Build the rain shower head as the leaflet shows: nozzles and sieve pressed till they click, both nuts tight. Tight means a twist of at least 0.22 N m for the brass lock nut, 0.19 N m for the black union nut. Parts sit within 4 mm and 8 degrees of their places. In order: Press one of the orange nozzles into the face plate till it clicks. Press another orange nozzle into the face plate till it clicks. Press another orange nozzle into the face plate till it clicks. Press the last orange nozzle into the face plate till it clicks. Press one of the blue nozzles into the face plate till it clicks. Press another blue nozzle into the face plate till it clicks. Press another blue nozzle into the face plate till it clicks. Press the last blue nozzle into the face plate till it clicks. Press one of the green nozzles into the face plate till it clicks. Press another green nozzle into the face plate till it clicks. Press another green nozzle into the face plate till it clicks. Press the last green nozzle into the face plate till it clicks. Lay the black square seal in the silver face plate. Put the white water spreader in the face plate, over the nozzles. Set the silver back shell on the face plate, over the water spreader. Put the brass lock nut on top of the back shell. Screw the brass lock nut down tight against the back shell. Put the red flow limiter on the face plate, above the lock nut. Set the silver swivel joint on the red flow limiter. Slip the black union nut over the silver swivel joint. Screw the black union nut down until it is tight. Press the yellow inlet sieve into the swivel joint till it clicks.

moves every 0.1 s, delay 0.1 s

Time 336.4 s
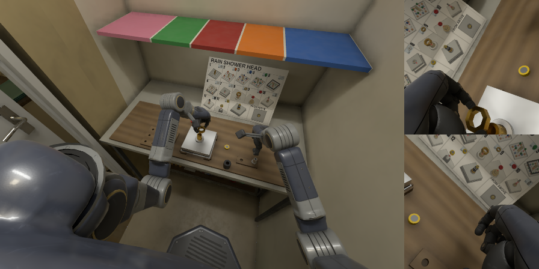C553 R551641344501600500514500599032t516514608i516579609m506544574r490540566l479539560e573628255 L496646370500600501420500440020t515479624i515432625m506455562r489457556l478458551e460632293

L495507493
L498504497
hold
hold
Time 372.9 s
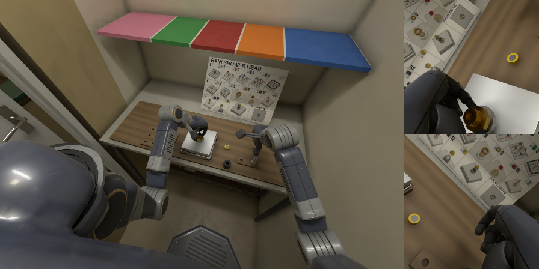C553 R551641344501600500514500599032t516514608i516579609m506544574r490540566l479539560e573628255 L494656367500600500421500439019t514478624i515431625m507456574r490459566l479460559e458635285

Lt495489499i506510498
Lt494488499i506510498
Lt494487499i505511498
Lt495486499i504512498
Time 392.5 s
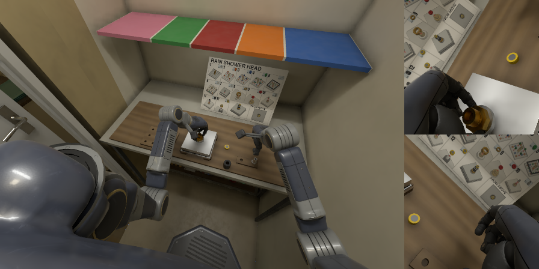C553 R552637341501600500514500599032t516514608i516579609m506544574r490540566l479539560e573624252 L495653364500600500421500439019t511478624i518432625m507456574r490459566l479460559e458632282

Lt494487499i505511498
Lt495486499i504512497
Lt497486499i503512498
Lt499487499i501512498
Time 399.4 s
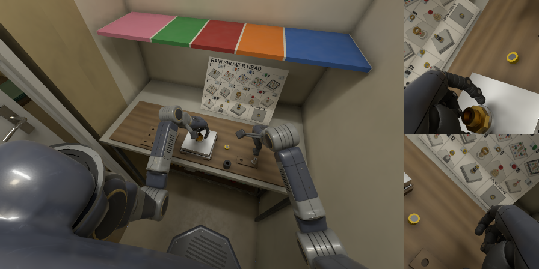C553 R551641345501600500514500599032t516514608i516579609m506544574r490540566l479539560e573628255 L494657367500600500421500439017t496476624i533432625m507456574r490459566l479460559e458635284

Lt517507500i485495500
Lt499499500i501500500
Lt504500500i496498500m500501500r500501500l500501500
Lt504500500
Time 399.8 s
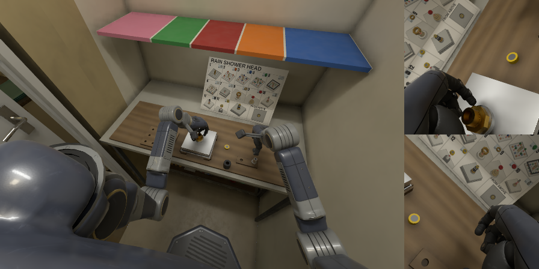C553 R551641344501600500514500599032t516514608i516579609m506544574r490540566l479539560e573628255 L494657367500600500421500439026t509482624i521426625m507456574r490459566l479460559e458635284

Lt507502500i494497500
L500499499500498500500i498498500
L500499499500496500500
L499499499500495500500
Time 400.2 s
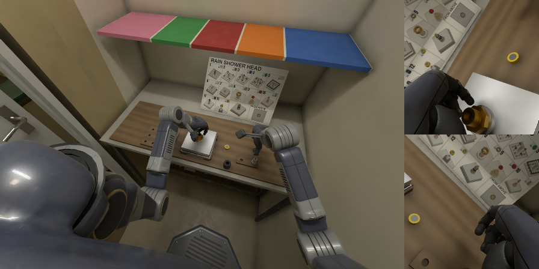C553 R551641344501600500514500599032t516514608i516579609m506544574r490540566l479539560e573628255 L494657367500600500422500437029t515484624i515423625m507457574r490459566l478461559e458635284

L499499499500495500500
L500499499500495500500
L501498499500496500500
L500499499500497500500
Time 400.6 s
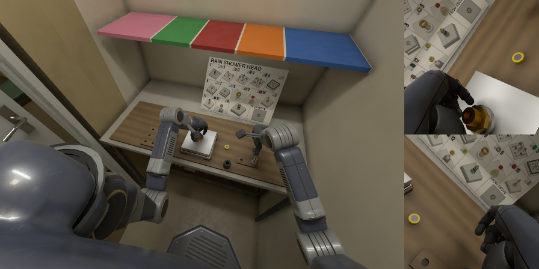C553 R551641344501600500514500599032t516514608i516579609m506544574r490540566l479539560e573628255 L494656367500600500427500432029t515484624i515422625m507457574r490459566l478461559e458636283

hold
L500499499
hold
Lt500495500i500504500
Li500505500
Lt500495500i500505500
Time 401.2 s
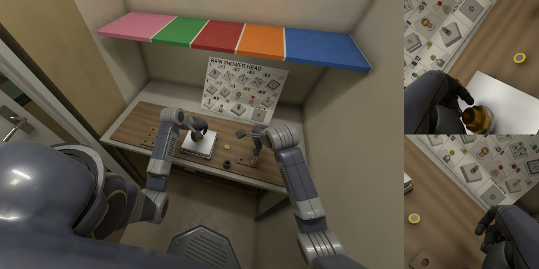C553 R551641344501600500514500599032t516514608i516579609m506544574r490540566l479539560e573628255 L494656367500600500428500430028t515483624i515423625m507457574r490459566l478461559e458636283

Lt500496500i500505500
Lt500499500i500505500
Lt500501500i500505500
Lt500499500i500501500
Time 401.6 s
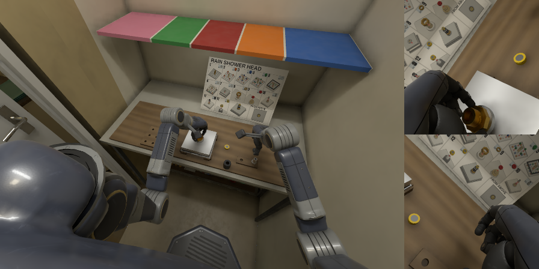C553 R551641344501600500514500599032t516514608i516579609m506544574r490540566l479539560e573628255 L494656367500600500428500430021t515479625i515429625m507457574r490459566l478461559e458636283

Lt501490498i501508498m500500499r500500499
Lt501481496i502516495m500500497r500500497l501500497
Lt502476494i503522493
Lm500500497r500500497
Lt502477494i503522493m500500497r500500497l501500498
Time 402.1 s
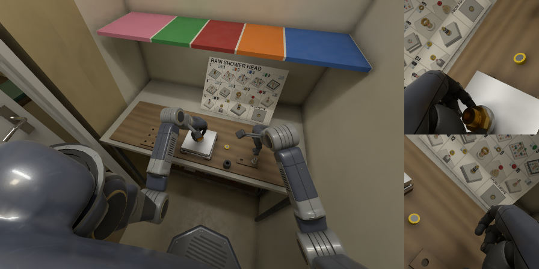C553 R551641344501600500514500599032t516514608i516579609m506544574r490540566l479539560e573628255 L494656367500600500428500430018t515477624i515432625m507457572r490460563l479461557e458636283

Lm500500497l500500498
Lm500500497r500500497l500500498
Lm500500497l500500498
Lm500500497r500499497l500499498
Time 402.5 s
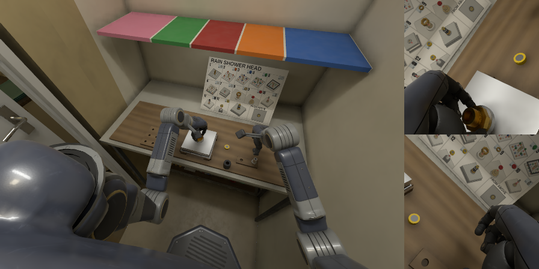C553 R551641344501600500514500599032t516514608i516579609m506544574r490540566l479539560e573628255 L494656367500600500428500430018t515477624i515432625m507456568r490460560l479461554e458636283

hold
Lm500500497r500499498l500499498
hold
hold
L499499499501503500500t502477493m500499499r499499499l500499499
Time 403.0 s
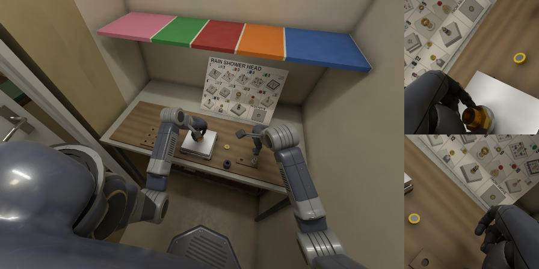C553 R551641344501600500514500599032t516514608i516579609m506544574r490540566l479539560e573628255 L494656367500600500428500430018t515477624i515432625m507456564r490459557l479459552e458636283

L499499500501505500500
L499500500500505500500
L500500500500505500500
L500500499500506500500
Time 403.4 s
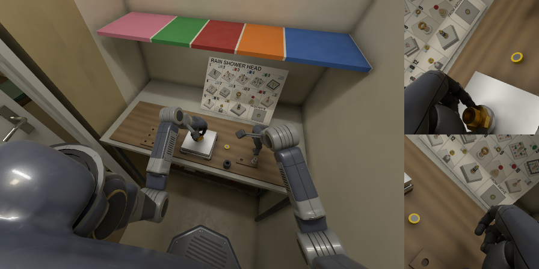C553 R551641344501600500514500599032t516514608i516579609m506544574r490540566l479539560e573628255 L494656367500600500424500435018t517477624i515432625m507455563r490458556l478458551e458635284

L499500499500506500500t499477494r500499499
L499500499500506500500
L499500499500506500500
L500499499500506500500t497478494
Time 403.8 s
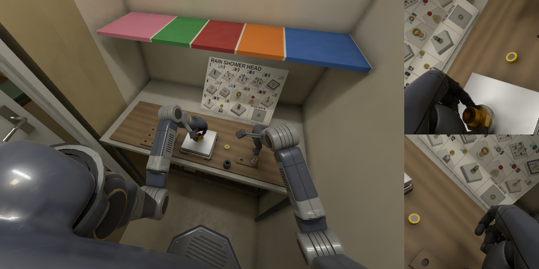C553 R551641345501600500514500599032t516514608i516579609m506544574r490540566l479539560e573628255 L494656367500600500419500441018t518477624i515432625m507455563r490457556l478458551e458635285

L500499499500506500500
L500499499500504500500
L500499498500503500500
L500499498500503500500t495478494i504523493
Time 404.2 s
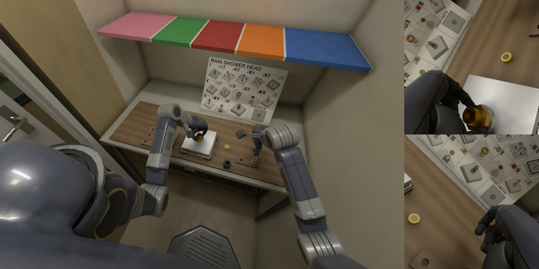C553 R551641345501600500514500599032t516514608i516579609m506544574r490540566l479539560e573628255 L494656367500600500415500448018t518477624i515432625m507455563r490457556l478458551e458635287

hold
L499499499500502500500
L499499499500503500500
hold
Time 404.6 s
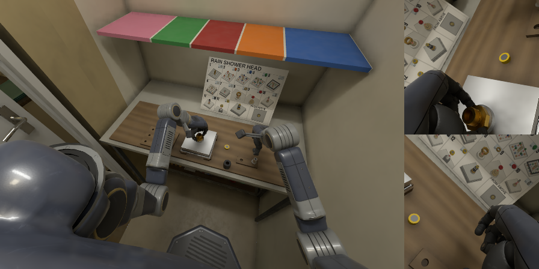C553 R551641344501600500514500599032t516514608i516579609m506544574r490540566l479539560e573628255 L494656367500600500413500450017t517476624i514431625m507455563r490457556l478458551e458634287

L500499499500502500500
L500499499500503500500
hold
L500499499500502500500
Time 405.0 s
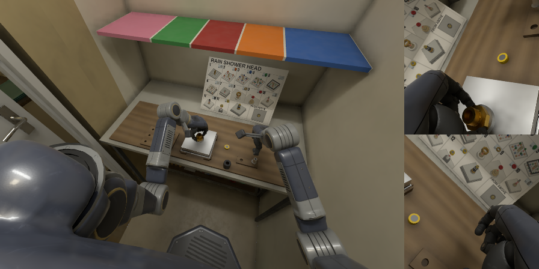C553 R551641344501600500514500599032t516514608i516579609m506544574r490540566l479539560e573628255 L494656367500600500412500453018t517476624i514431625m507455563r490457556l478458551e457634288

L500499499501503500500t495478493i504524492
hold
L500499499500502500500
L500499499500503500500
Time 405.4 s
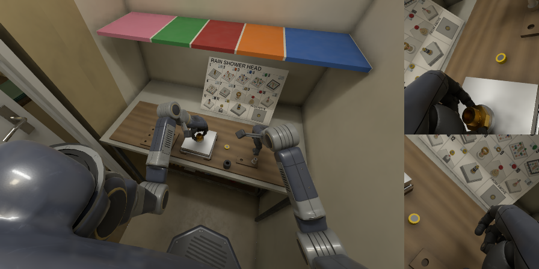C553 R551641344501600500514500599032t516514608i516579609m506544574r490540566l479539560e573628255 L494656367500600500411500455018t517476624i514431625m507455563r490457556l478458551e457634288

L500499499500503500500
hold
L500499499500502500500t494479493
L500499499500503500500
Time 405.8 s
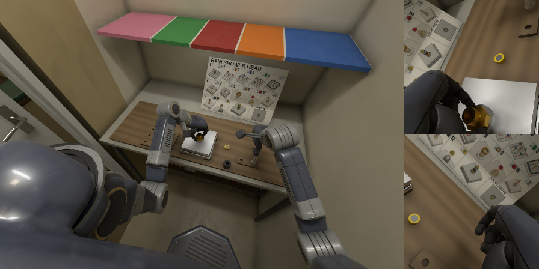C553 R551641344501600500514500599032t516514608i516579609m506544574r490540566l479539560e573628255 L494656367500600500409500458018t517476624i514431625m507455563r490457556l478458551e457634289

L500499499500503500500
L500499499500503500500
hold
L499499499500502500500
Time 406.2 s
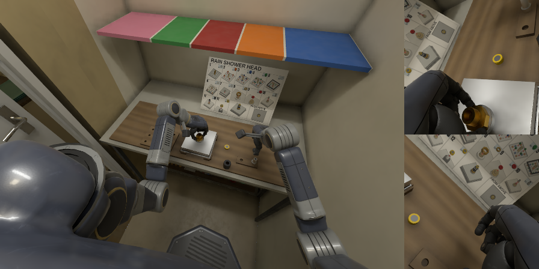C553 R551641344501600500514500599032t516514608i516579609m506544574r490540566l479539560e573628255 L494656367500600500408500461018t516476624i514431625m507455563r490457556l478458551e457634290

L499499499500503500500
L500499499500503500500
L500499499500503501500
L500499499500503501500
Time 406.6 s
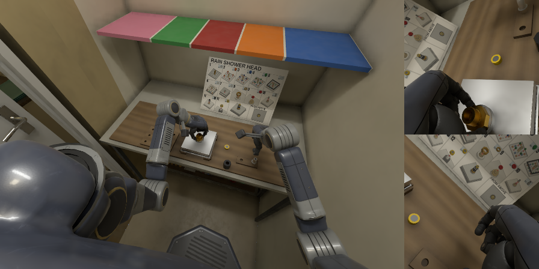C553 R551641344501600500514500599032t516514608i516579609m506544574r490540566l479539560e573628255 L494656367501600500407501463018t516476624i514431625m507455563r490457556l478458551e457633290

L500499499500503500500
Lt493478494
L500499499500502500500
L500499499500503500500
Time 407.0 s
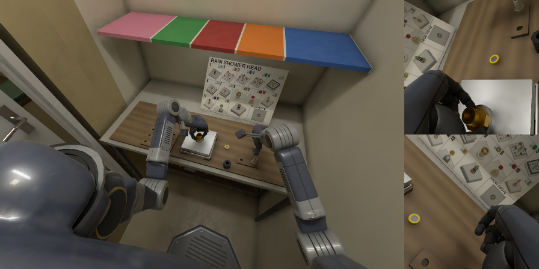C553 R551641344501600500514500599032t516514608i516579609m506544574r490540566l479539560e573628255 L494656367500600500406500466018t516476624i514431625m507455563r490457556l478458551e457633291

L500500499500503500500
L500500499500503500500
L500499499500500500500
hold
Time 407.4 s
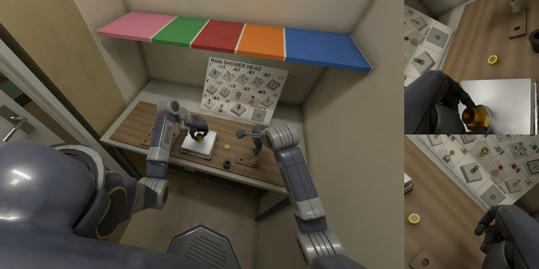C553 R551641344501600500514500599032t516514608i516579609m506544574r490540566l479539560e573628255 L494656367500600500405500468018t515477624i514431625m507455563r490457556l478458551e457633292

hold
hold
hold
L500499499500502500500
L500499499500504500500
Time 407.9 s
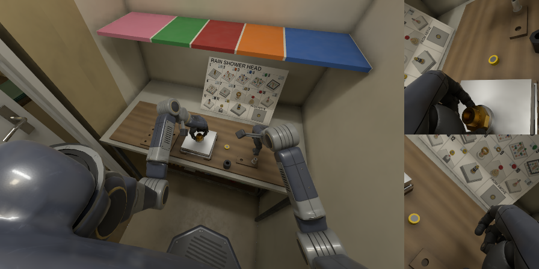C553 R551641344501600500514500599032t516514608i516579609m506544574r490540566l479539560e573628255 L494656367500600500406500467018t515477624i514431625m507455563r490457556l478458551e457633292

L500499499500505500500
L500500499500504500500
L500500499500504500500
L500500498500505500500
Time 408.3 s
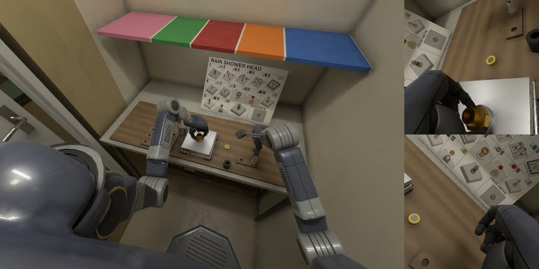C553 R551641344501600500514500599032t516514608i516579609m506544574r490540566l479539560e573628255 L494656367500600500404500471018t515477624i514431625m507455563r490457556l478458551e457633293

L500500498500505500500
L500499498500504500500
L500499498500503500500
hold
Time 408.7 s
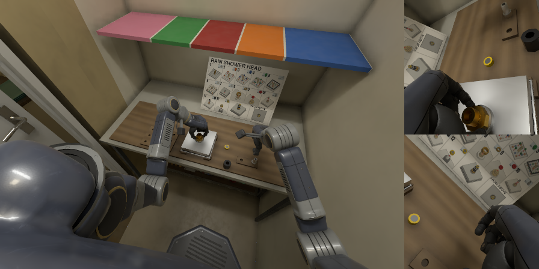C553 R551641344501600500514500599032t516514608i516579609m506544574r490540566l479539560e573628255 L494656367500600500403500477018t515477624i514431625m507455563r490457556l478458551e457632294

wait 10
Lt493478493
hold
hold
Lt497489497i503512497
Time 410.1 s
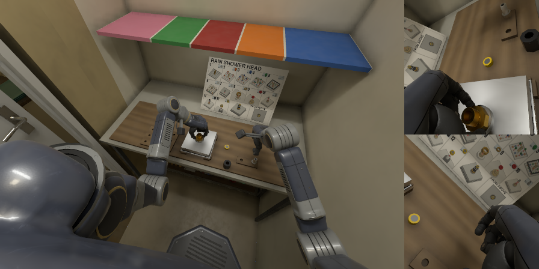C553 R551641344501600500514500599032t516514608i516579609m506544574r490540566l479539560e573628255 L494656367500600500403500477018t514477624i514431625m507455563r490457556l478458551e457632294

Lt501500500i500501500
Lt500502500i500499500
Lt500503500i500498500
Lt499503500i500497500
Lt500507500i500492500m500501503r500501502l500501501
Li500492500m500501506r501503503l501502505
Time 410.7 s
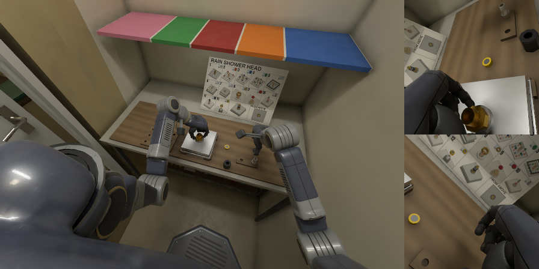C553 R551641344501600500514500599032t516514608i516579609m506544574r490540566l479539560e573628255 L494656367500600500402500478023t515480624i514428625m507455563r490457556l478458551e457632294

Li501495500r500502506l500501504
Lm499500506r500501504l501502504
Lm499500506l500501504
Lr500500502l501501504
